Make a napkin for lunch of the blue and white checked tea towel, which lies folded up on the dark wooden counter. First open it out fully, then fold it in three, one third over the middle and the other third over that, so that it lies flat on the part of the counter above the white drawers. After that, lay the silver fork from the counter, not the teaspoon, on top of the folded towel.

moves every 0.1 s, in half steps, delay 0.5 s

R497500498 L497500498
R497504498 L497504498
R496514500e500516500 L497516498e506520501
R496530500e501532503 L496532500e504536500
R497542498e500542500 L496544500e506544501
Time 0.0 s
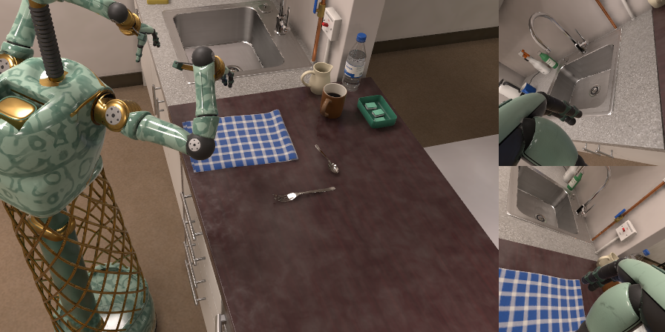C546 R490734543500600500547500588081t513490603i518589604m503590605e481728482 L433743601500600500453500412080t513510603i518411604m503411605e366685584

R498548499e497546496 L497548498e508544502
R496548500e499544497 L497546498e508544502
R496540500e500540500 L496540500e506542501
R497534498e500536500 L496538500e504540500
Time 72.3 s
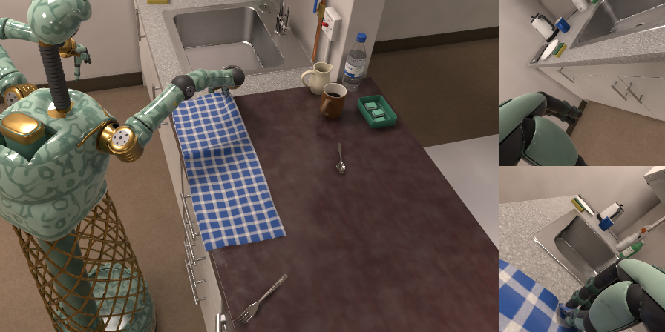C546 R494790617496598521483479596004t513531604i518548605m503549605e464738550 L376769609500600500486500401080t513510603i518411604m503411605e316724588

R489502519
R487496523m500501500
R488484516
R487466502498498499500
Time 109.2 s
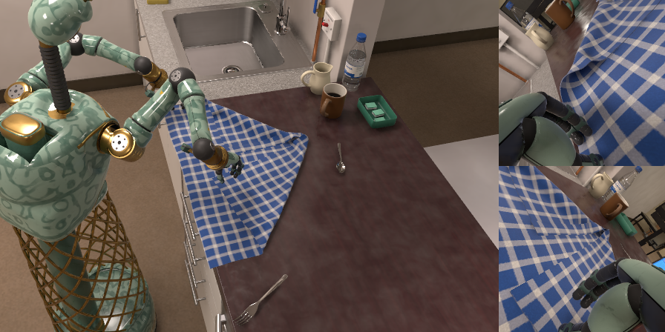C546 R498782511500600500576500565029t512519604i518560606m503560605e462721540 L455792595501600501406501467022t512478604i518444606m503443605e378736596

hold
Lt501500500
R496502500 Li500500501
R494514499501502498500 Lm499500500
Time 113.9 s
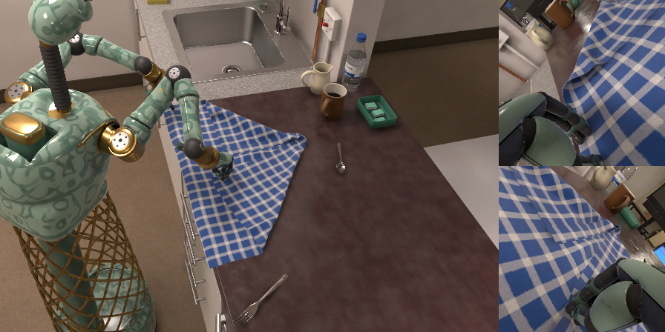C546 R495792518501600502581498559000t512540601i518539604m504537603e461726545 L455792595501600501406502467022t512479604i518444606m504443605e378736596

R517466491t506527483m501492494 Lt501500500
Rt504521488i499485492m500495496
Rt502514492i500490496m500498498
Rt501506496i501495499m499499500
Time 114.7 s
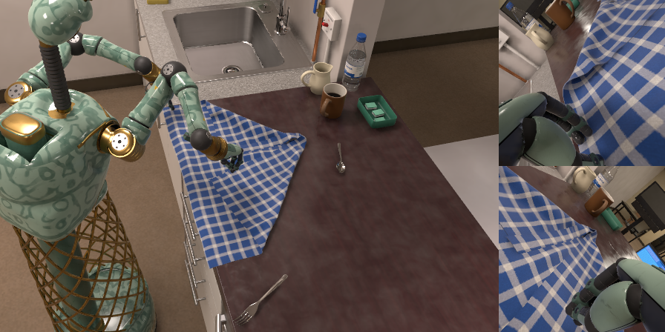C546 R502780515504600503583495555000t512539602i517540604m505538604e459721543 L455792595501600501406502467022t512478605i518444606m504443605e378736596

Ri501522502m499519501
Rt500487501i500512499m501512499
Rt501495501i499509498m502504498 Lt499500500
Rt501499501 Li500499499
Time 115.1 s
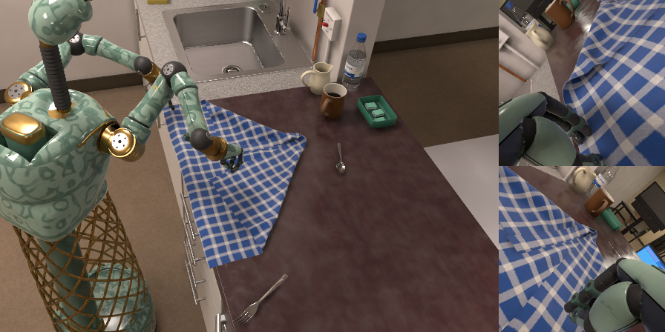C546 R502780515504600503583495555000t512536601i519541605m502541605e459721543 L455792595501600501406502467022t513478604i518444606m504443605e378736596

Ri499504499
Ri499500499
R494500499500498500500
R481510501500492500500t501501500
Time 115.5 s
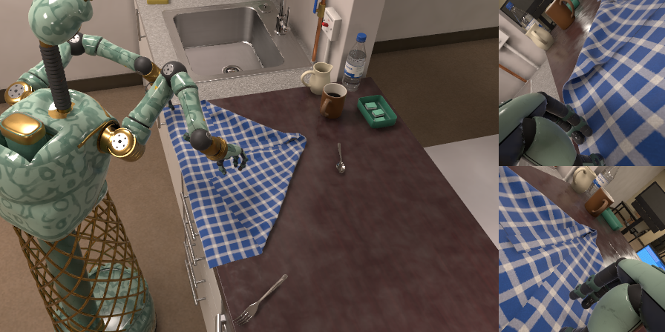C546 R502780515504600503583495556036t511514603i520561608m501564606e459721543 L455792595502600501406502467022t513478604i518444606m504443605e378736596

R469522503499486502500t501501501m501500500 Li500500501
R461528504498482503500
R464526503498484503500
R477514501499490502500
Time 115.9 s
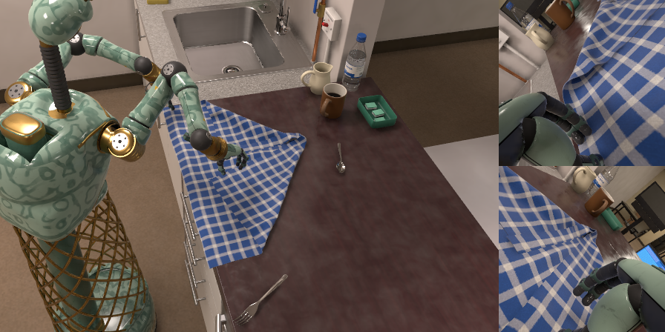C546 R502781515504600503583495556039t512513604i519565606m503565606e459721543 L455792595501600501406502467022t513478604i518443605m504443605e378736596

R491504500
hold
hold
R497512498
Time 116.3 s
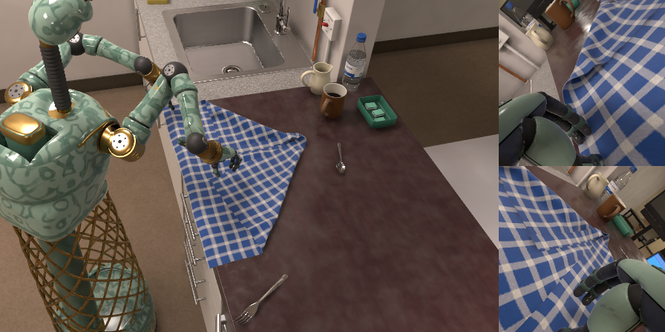C546 R495785516503600502576496564038t512514605i518565606m504565606e460721542 L455792595502600501406502467022t513478604i518443605m504443605e378736596

R497526498 Li500501499
R497528498
R497522498
Li500499500
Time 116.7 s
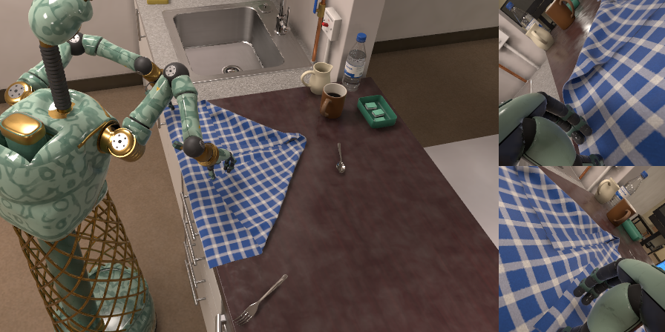C546 R494787516502600502574497567038t512514605i518565606m504565606e460721542 L455792595502600501406502467022t513478604i518443606m504443605e378736596

R496504500i499500500
hold
Ri499499499
Rt502500500
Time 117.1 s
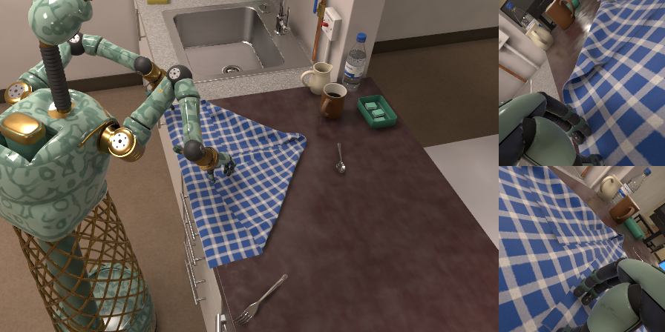C546 R494792516502600502574497567038t512514605i518565606m504565606e463724541 L455792595501600501406502467022t512478604i518444605m504443605e378736596

Rt501504500i500494500m500495500
Rt501505500i500495500
Rm500494500
R498504499t501505500i500494500m500494500
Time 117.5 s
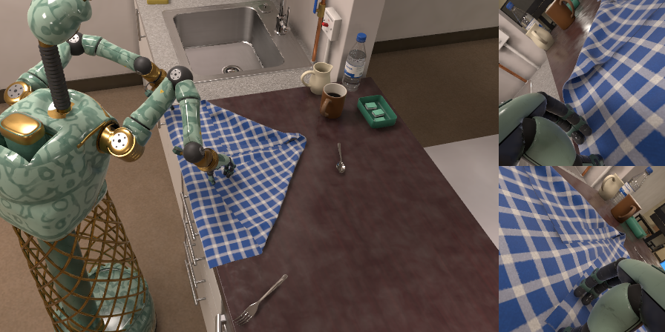C546 R493792516502600501574497567037t512515605i517564605m504564606e463724541 L455792595502600501406502467022t512478604i518443605m504443605e378736596

Rt501505500m500494500
Rt501505500i500495500m500494500
Rt501506500i500494500m500494500
Rt501506500i500494500m500494500
Rt501502500i500494500m500493499
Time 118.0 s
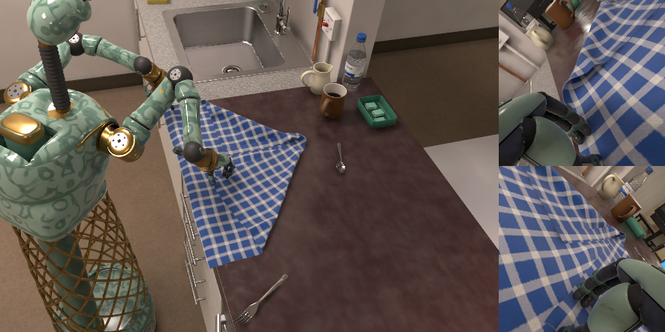C546 R493792516502600501575498567031t512516605i517559605m504560606e463724542 L455792595502600501406502467022t512478604i518443605m504443605e378736596

Ri500493500m500498499
Ri500493500 Lt500500501
Ri500493499
Rt501504499m500499499
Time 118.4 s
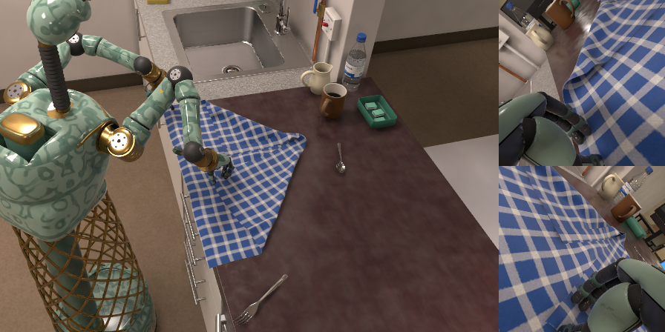C546 R493792516502600501575497567023t512518605i517553606m504555606e463724541 L455792595502600501406502467022t512478604i518443605m504443605e379736596

Rt502519496i499487495m500494498
Rt504532489i498479490m500490496 Lt501500500
Rt505539481i498475485m500487494
Rt504532483i498479487m500490495
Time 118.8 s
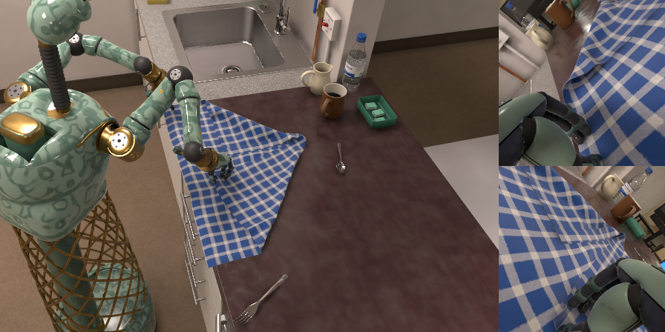C546 R494792516502600502574497567020t512518605i518548607m504552606e463724541 L455792595502600501406502467022t512478604i518443605m504443605e378736596

Ri497478487
Rm501494497
Rt506528485i497477487m501493498
Rt506529484i497477486
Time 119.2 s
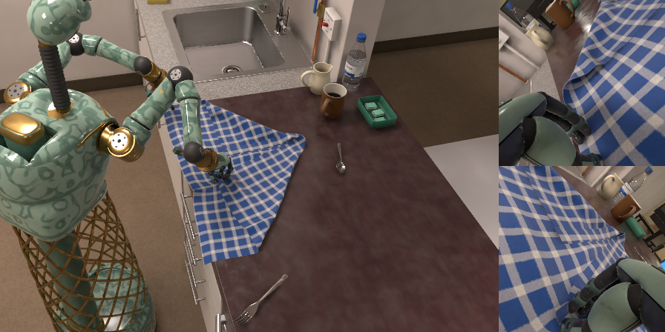C546 R493792516502600502575497567001t514529603i517540604m504545603e464724541 L455792595501600501406502467022t513478605i518443605m504443605e378736596

Rm501492497
Rt506531483i496477485m502491496
Lt500500499
hold
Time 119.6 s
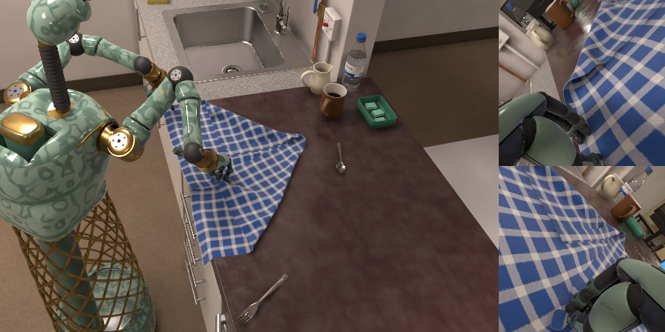C546 R493792516502600502575497567000t511533602i518539604m503543602e464724541 L455792595501600501406502467022t513478605i518443605m504443605e378736596

Rt507532482m503490496
hold
hold
R510482494500504500500m503490495 Lt500500501
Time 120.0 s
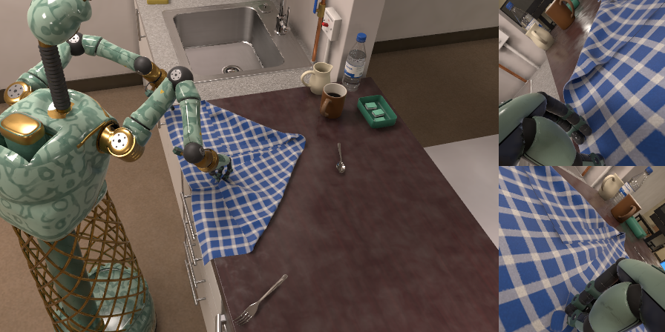C546 R493792516502600502574497567000t511533602i518538604m502541603e464724541 L455792595501600501406502467022t513478605i518443605m504443605e378736596

R522460489501508498500e490492501
R527446488504508497500t506532481m503489494e489488499
R526444487504508497500
R515464490502506497500 Lt500499500
hold
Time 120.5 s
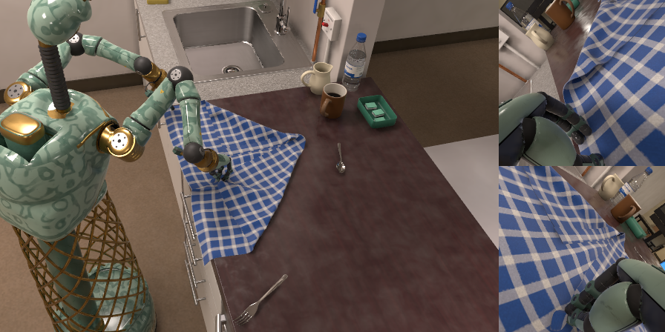C546 R495791515502600502575497566000t511534603i518538604m502541604e463723541 L455792595501600501406502467022t513478604i518443605m504443605e378736596

hold
hold
hold
R517482491503508495500
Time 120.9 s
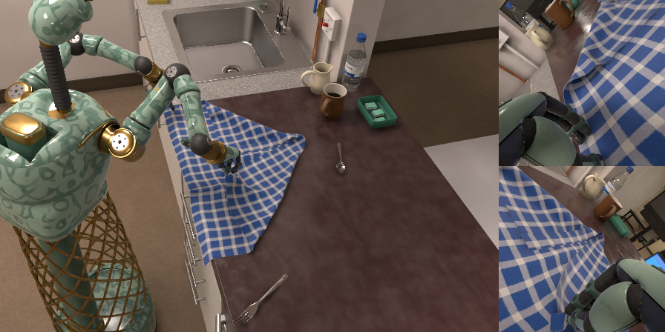C546 R500780513504600504579495562000t511534603i518538604m503541604e461720540 L455792595501600501406502467022t513478605i518443605m504443605e378736596

R540464481506514490500 Lt499500499
R557450472509518484500
R568442469511522481500
R573436468512522479500
R573436468510524478500
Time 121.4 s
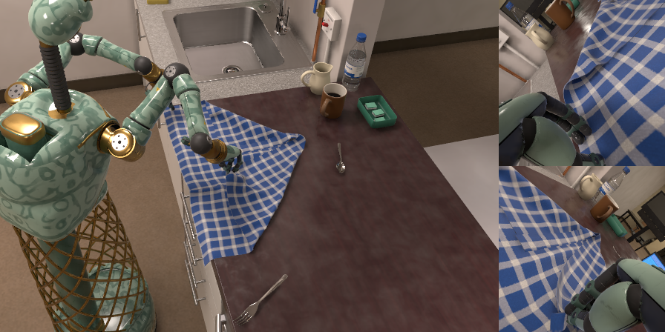C546 R502779513506600504580493560000t511534603i518538604m503541604e461720539 L455792595501600501406502467022t513478605i518443605m504443605e378736596

R573436468509524480500
R575438469509524480500
R578452468508526477500 Lt500500501
R583468466507528474500
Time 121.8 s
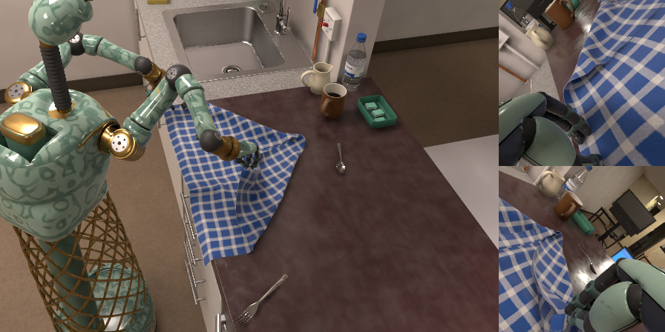C546 R518766506519598510586478546000t511534603i518538604m503541604e464717533 L455792595501600501406502467022t512478604i518443605m504443605e378736596

R586492465507528472500
R588514466504528472500 Lt501500500
R586530465503528474500
R583540466502526476500e546564482
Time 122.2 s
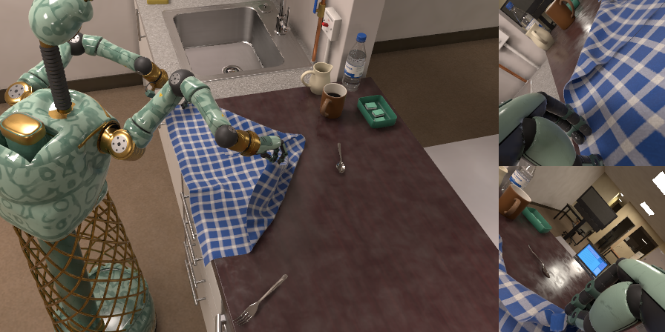C546 R536754499535593511589463528000t511534603i518538604m503541604e467717527 L455792595502600501406502467022t512478604i518443605m504443605e378736596

R580550467499526477500
R577558470500526479500
R569568470502518485500
R560576471500510491500
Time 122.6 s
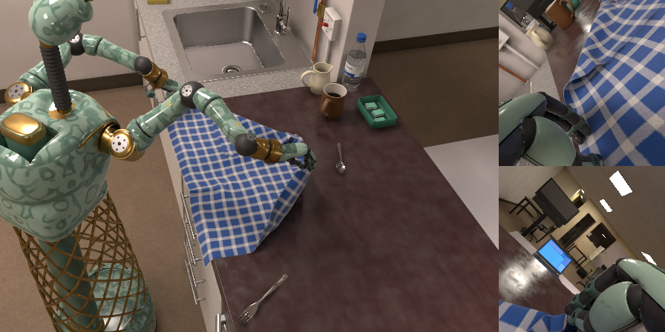C546 R557756491553585506584447509000t511534603i518538604m503541604e475724522 L455792595502600501406502467022t513478605i518443605m504443605e378736596

R541574475 Lt500501500
R526570482
R511562488
R496550491501502498500
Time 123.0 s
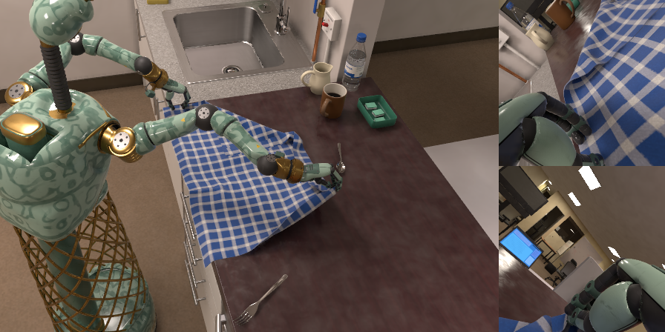C546 R575768485564577496576436495000t511534603i518538604m503541604e484740514 L455792595502600501406502467022t513478604i518443605m504443605e378736596

R485536494
R484518500
R486504501
Lt500499500
